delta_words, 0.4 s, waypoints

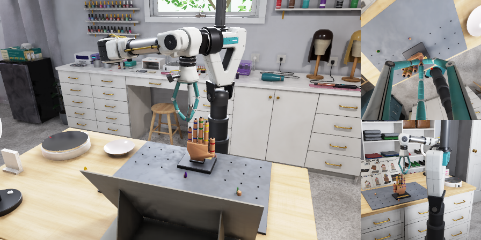R 24 392 924, 0 100 -1, -19 1 98, 9, tips 0 -10 199, 10 6 199, -9 6 199. Base. Camera 611, 0 40 92, 100 1 0

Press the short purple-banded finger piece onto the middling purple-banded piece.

R right 9 down 20 away 12 tipaway 0 close 9t500507498i491494497m510493496 B500500500
